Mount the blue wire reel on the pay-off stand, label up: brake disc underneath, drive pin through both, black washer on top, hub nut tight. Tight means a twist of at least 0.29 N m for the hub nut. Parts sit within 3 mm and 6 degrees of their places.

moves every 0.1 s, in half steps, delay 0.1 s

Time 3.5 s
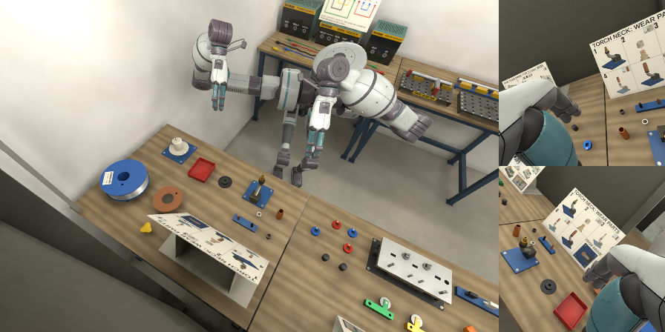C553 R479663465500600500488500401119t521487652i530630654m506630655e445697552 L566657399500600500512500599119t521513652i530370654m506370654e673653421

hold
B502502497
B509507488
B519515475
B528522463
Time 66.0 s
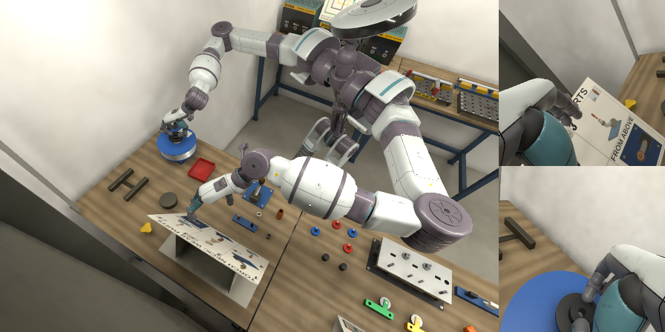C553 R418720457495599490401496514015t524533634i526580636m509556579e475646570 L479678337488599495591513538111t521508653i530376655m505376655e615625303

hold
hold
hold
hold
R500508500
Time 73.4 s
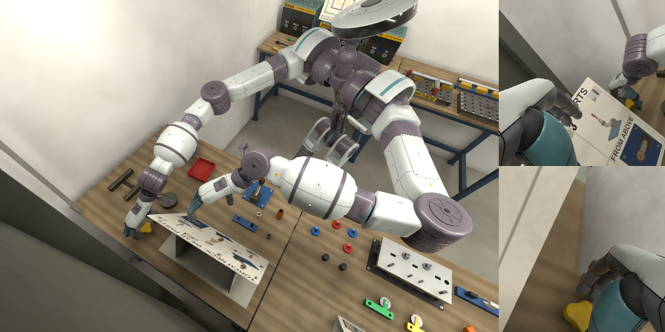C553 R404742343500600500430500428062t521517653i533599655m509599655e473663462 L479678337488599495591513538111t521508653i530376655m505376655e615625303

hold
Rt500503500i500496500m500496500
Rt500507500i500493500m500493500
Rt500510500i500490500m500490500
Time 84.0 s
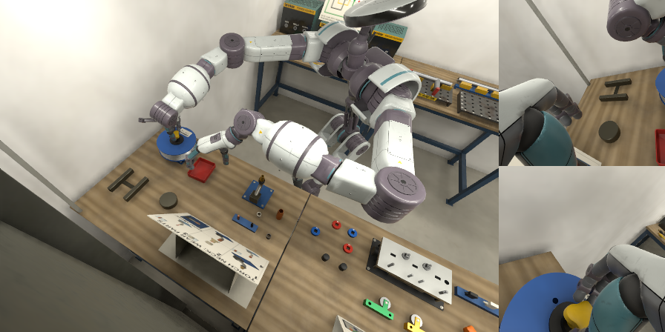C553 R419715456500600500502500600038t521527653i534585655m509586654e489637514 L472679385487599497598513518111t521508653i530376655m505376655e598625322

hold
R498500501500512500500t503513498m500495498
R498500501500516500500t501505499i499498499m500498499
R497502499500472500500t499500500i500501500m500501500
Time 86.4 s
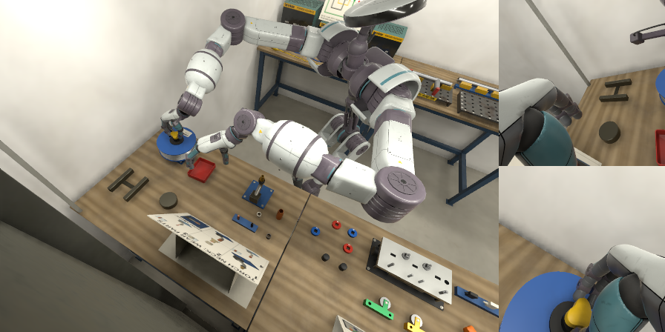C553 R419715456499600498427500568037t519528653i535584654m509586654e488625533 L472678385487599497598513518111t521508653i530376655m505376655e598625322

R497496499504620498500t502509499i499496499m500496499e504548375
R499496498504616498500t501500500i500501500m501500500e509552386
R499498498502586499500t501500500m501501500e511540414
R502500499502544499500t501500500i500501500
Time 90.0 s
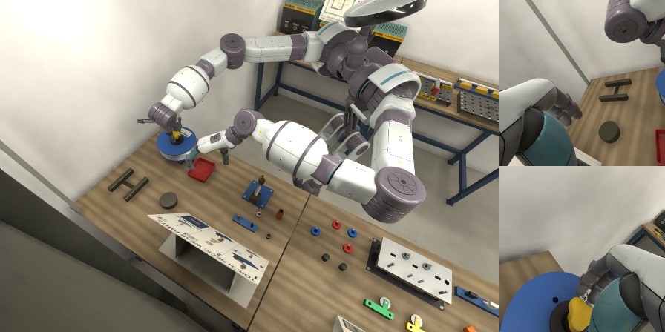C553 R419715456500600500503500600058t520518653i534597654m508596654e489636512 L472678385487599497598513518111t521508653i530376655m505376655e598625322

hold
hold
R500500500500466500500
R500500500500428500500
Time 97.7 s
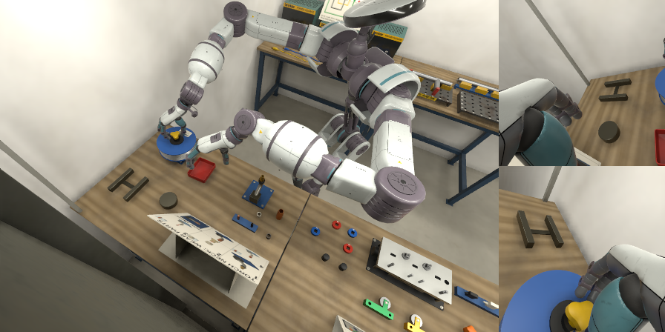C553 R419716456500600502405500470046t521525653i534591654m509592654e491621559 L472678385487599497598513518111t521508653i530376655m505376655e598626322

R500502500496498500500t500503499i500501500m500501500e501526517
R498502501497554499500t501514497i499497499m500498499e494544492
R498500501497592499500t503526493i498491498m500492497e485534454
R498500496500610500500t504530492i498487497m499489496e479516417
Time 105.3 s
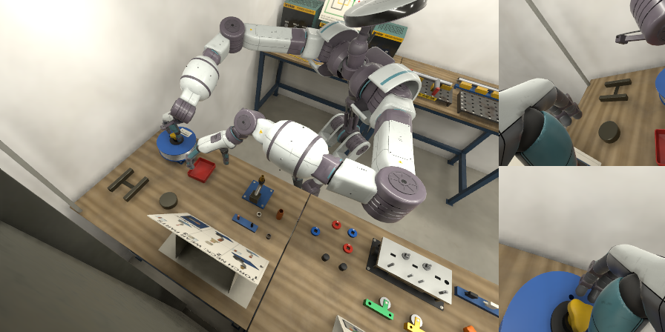C553 R419716456500600502428499570057t521520653i534597654m509598654e487626530 L472678385487599497598513518111t521508653i530376655m505376655e598625322

R498496501497382499500t501500500m500498500e516480625
R502500504497384499500t501506500i500497500m500497500e519492617
R499496503496390500500t500509500i500494500m500495500e520498605
R499498503496404500500t500512500i500491500m500492500e518490577
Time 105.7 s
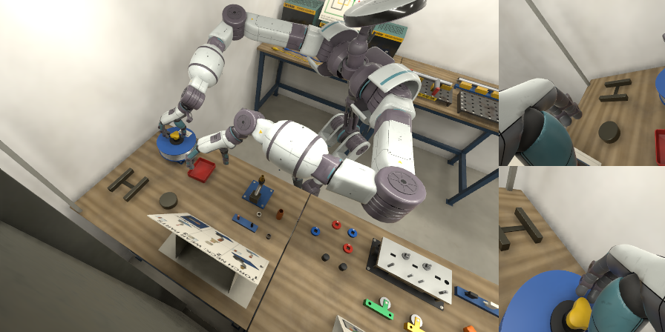C553 R419716455500600502400500495054t521522653i533596655m509596654e490622553 L472678385487599497598513518111t521508653i530376655m505376655e598625322

R496500502496432500500t500510500i500489500m500490500e513490547
R496494500495472498500t500497500i500495500m500494500e507502525
R496498500495530498500i500501500m500495500e498538505
R498500501497576499500t501510498i500497499m500497499e490542474
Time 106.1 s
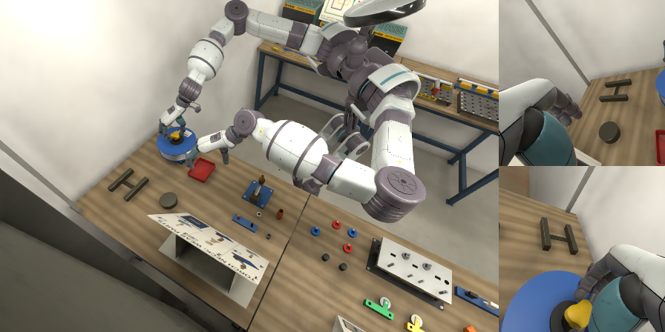C553 R419716456500600501409500459042t521525654i534587655m509588655e492620563 L472678385487599497598513518111t521508653i530376655m505376655e598625322

R497502499498604501500t502524495i499491498m499493497e483526435
R499498498501614502500t503534491i498484496m499486495e480510404
R499500498503620501500t503533490i498485496m499485494e479512384
R497500499503622501500i498484496m499484494e483518373
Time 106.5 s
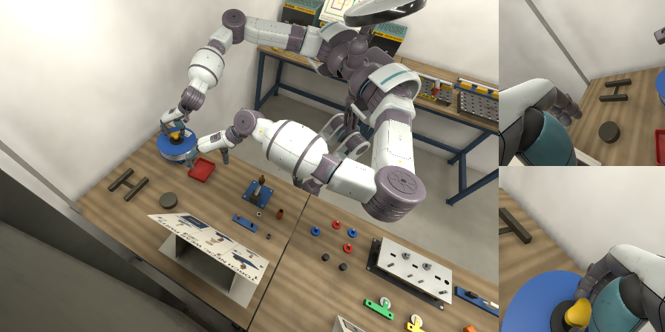C553 R419716456500600499407501538038t521529653i533586654m509588654e488627548 L472678385487599497598513518111t521508653i530376655m505376655e598625322

R497498499503622501500e489516366
R497498499504622500500t503528493i499487497m500486496e497522365
R499498498504622498500t502512498i499495499m500494499e503536369
R499498498504620498500t501500500i500501500m501500500e509548377
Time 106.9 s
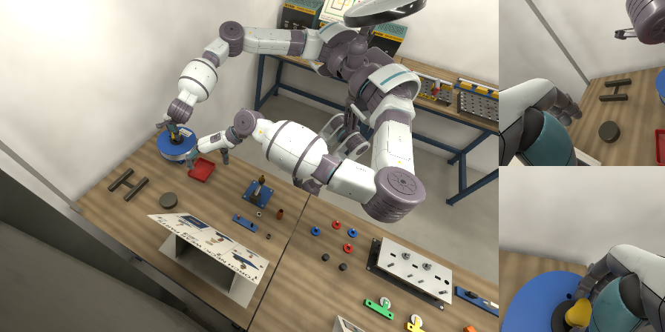C553 R419716456499600499467501594038t520528653i534586654m509588654e487632523 L472678385487599497598513518111t521508653i530376655m505376655e598625322

R500498500504592498500t501500500m500501500e513540404
R502498499504558498500t501500500i500501500e510526436
R500498500503528501500t501499500i500501500m500500499
Rt500498500i500502500m500501500
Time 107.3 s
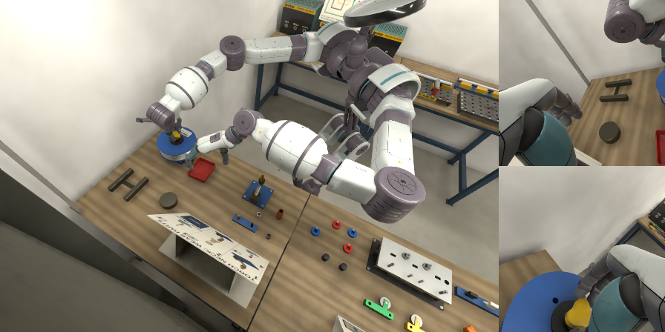C553 R419715456500600500512500599042t520527653i534588654m509590655e489637511 L471678385487599497598513518111t521508653i530376655m505376655e598625322

Rt500494500i500506500m500506500
R500498500t501492500i499509500m500508500
Rt501494500i500507500m500506500
Ri500503500m500502500
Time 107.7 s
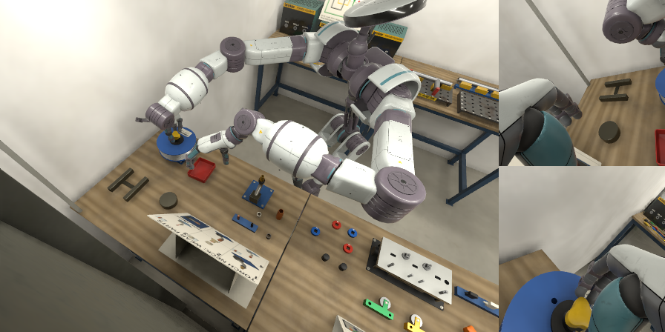C553 R419716456500600501514499599054t521521653i533595655m509596654e489638510 L472678385487599497598513518111t521508653i530376655m505376655e598625322

hold
R500500500500468500500
R500500500500422500500
R500500500500390500500e488450603
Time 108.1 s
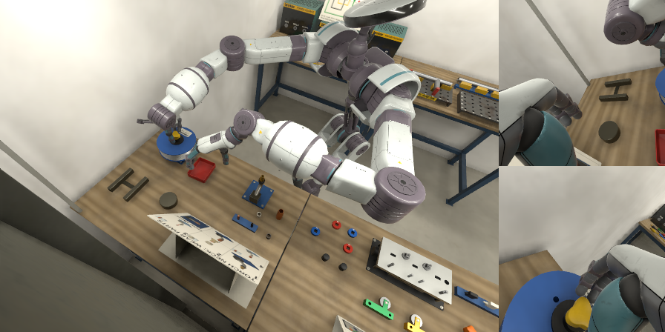C553 R419716455500600501499499600057t521519653i534597655m509597654e489638511 L472678385487599497598513518111t521508653i530376655m505376655e598625322

R501498502500382500500e493446613
R503498501497380499500e500452619
R503500501497380499500e506462627
R501498502497380499500e511472627
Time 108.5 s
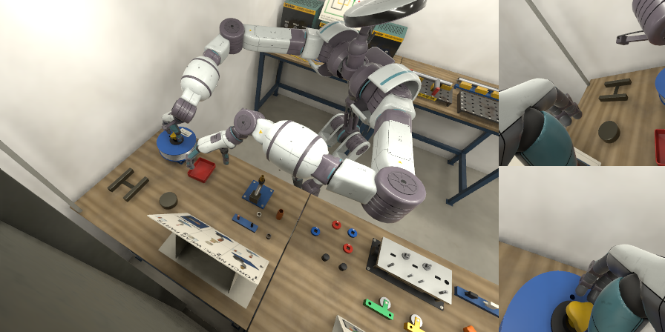C553 R419716455500600501426499567057t521519653i534597655m509597654e487628532 L472678385487599497598513518111t521508653i530376655m505376655e598625322

R502504504497380499500t500502500i500499500m500499500e516486625
R499498503496386500500t500505500i500496500m500496500e521492616
R498494501496392500500t500509500i500493500m500492500e521494598
R502500499496408500500t500511500i500490500m500490500e517490569
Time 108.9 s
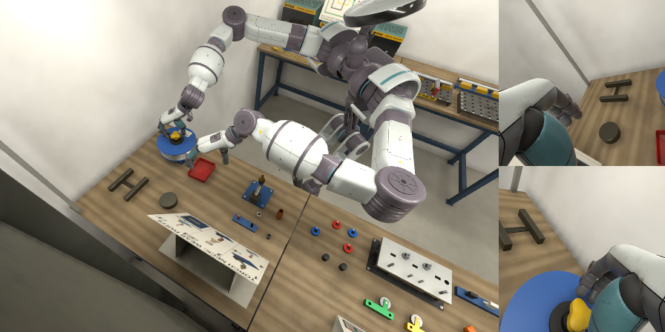C553 R419716456500600502400500492052t521522653i534595655m509595654e490624555 L471678385487599497598513518111t521508653i530376655m505376655e598625322

R500502500496436500500t500502500i500497500m500497500e511484539
R497494497496480500500t500505499i500498499m500498499e507478510
R499498498496532500500t501517496i499494498m500494497e498486481
R499500498497570499500t502530492i498487497m499488496e489494457
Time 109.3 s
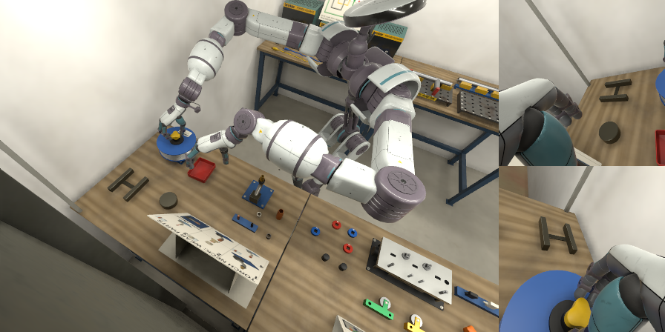C553 R419716456499600501408500460042t521526653i534588654m509588654e492621563 L472678385487599497598513518111t521508653i530376655m505376655e598625322

R499500498500596500500t504531491i498487497m499488496e483500431
R497500497500612500500t504531491i498485497m499485496e481504403
R497498497503620501500e482508385
R497498497503620501500t504531491e486518374
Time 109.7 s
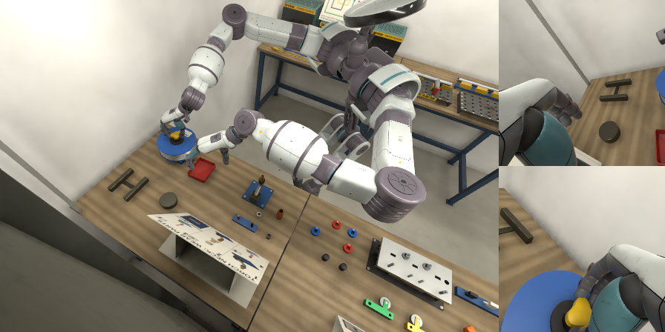C553 R419716456500600498404500527037t520529653i533587654m508586653e489621552 L472678385487599497598513518111t521508653i530376655m505376655e598625322

R499500498504620498500e489530373
R497498497502620499500t504529492i499487497m500488496e497538374
R499500498504622498500t502513497i499494499m500494498e502550376
R499498498504620498500t501500500i500501500m500500499e508556379
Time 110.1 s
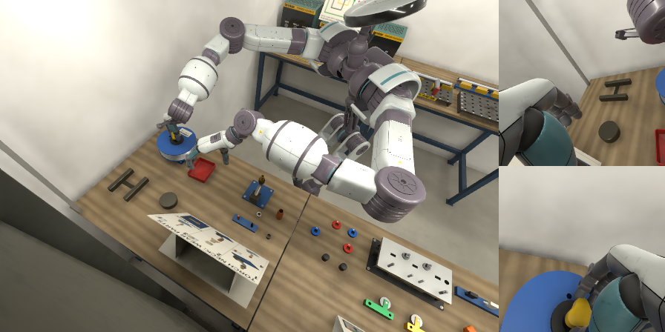C553 R419716456499600499455501589037t520529653i534586654m508586654e487626528 L472678385487599497598513518111t521508653i530376655m505376655e598625322

R499500498504596498500m500501500e510548403
R499500498502560499500t500499500i500501500e509530439
R502500499502496499500i500501500m500500499e500500496
R502498499501434502500t500498500i500502500m500501500e492466554
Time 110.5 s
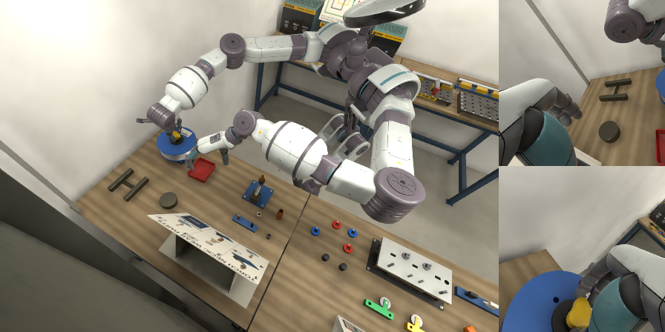C553 R419716456500600500505500600042t520527653i534589654m508589654e489634511 L471678385487599497598513518111t521508653i530376655m505376655e598625322

R500498500501394502500t501494500i499505500m500505500e491448595
R500498500500382500500t501492500i500509500m501509500e493446609
R501500502499380498500t501494500i500507500m501508500e499452617
R501502502497380499500i500503500m501503500e504462624
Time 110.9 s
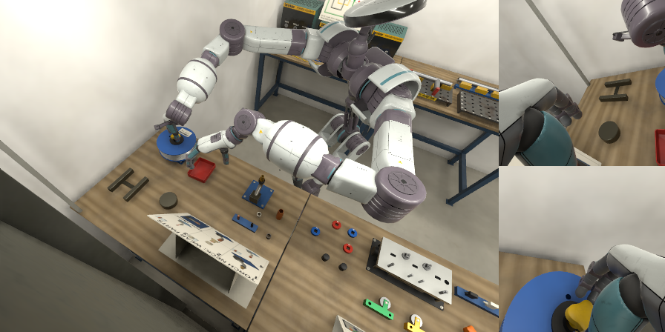C553 R419716455500600501433499575056t521520653i533596654m509597654e487624531 L472678385487599497598513518111t521508653i530376655m505376655e598626322

R499498503496382500500e511470627
R503500501496382500500t500503500m500500501e515484623
R502500504496386500500t500506500i500497500m500497500e518494615
R498496501496390500500t500509500i500493500m500494500e521496598
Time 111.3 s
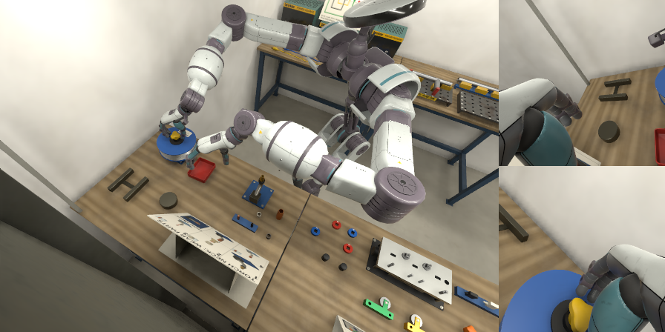C553 R419716455500600502401500511056t521520653i533597654m509597654e489620548 L472678385487599497598513518111t521508653i530376655m505376655e598626322

R499500503496408500500t500511500i500490500m500490500e517492569
R496496502496438500500i500489500m500489500e511484539
R498500501496480500500t500501500i500501500m500501500e503482507
R496500500497532499500t501511497i500497499m499498498e497488479
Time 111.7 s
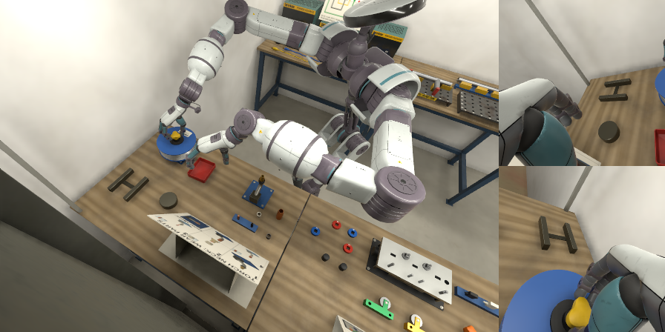C553 R419716456499600501410500457040t522527654i534588655m509588655e492618562 L472678385487599497598513518111t521508653i530376655m505376655e598625322

R497500499497570499500t502524494i499492498m499493497e491494456
R498500496498594501500t503531491i499487497m499488496e486500432
R497500497500608500500e483502406
R497498497502618499500t504532491i498484496m500486496e483508387
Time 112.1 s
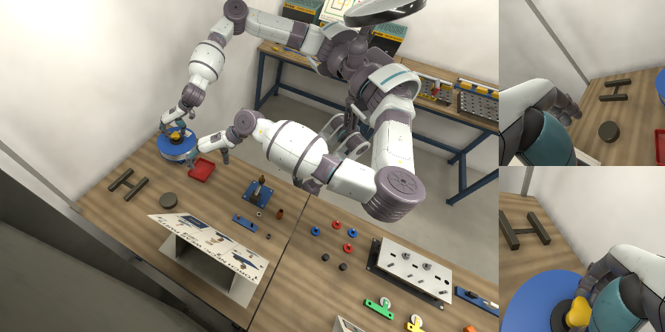C553 R419716456500600499400500504038t521529653i534588654m508588653e491616555 L472678385487599497598513518111t521508653i530376655m505376655e598625322

R497498497503622501500e485518377
R497498497504622500500e489532373
R497498497504620498500t505532490e497542374
R497498497504622498500e502552376
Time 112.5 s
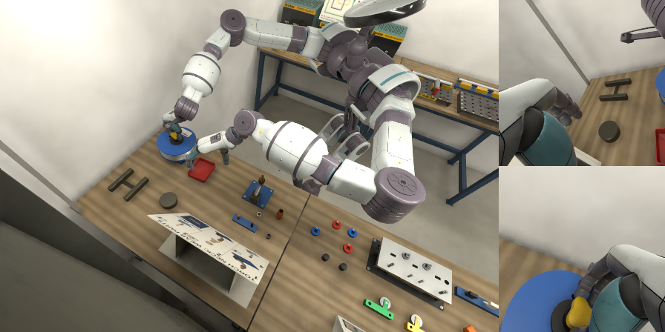C553 R419716456500600499436501577038t519529653i534587654m509588653e488620533 L472678385487599497598513518111t521508653i530376655m505376655e598625322

R497498499504622498500t508532491e506560380
R499498498504600498500e510556403
R502498499502566499500t511532491e510538436
R503498501502534499500
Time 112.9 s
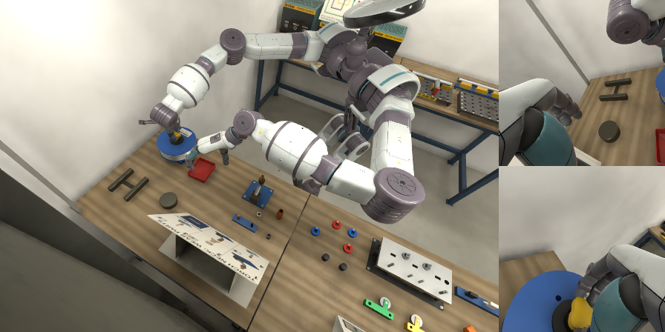C553 R418716455500600500504500600037t514530652i534586654m510589654e489630512 L471678385487599497598513518111t521508653i530376655m505376655e598626322

R504498500500516500500t515531491m498483495
hold
Rt516532491
R500498500
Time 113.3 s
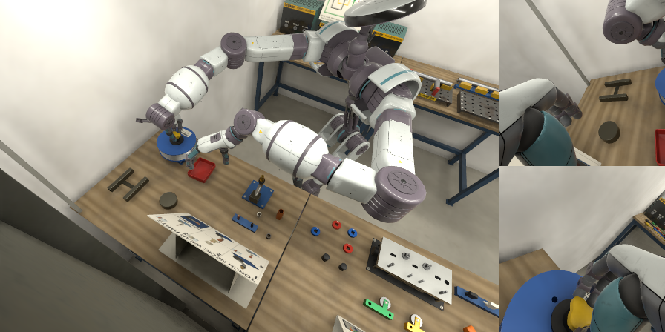C553 R419716455500600500513500599037t515530653i535587654m508588654e490633508 L472678385487599497598513518111t521508653i530376655m505376655e598625322

hold
Rt515530492m500487496
R498498501500500500500t507515497i498493499m500494498
R500498500500494500500t499500500i500499500m500499500
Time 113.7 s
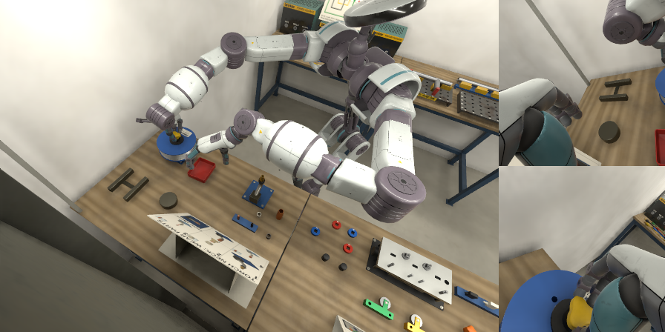C553 R419716455500600500513500599037t517530653i535587654m508588654e490633508 L472678385487599497598513518111t521508653i530376655m505376655e598625322

R498498501500490500500t499499500i500501500m500501500
R498498501500488500500
R498500501500466500500t500500499i500501500m500501500
R498500501500434500500t506502500i499501500m501501500e491460557
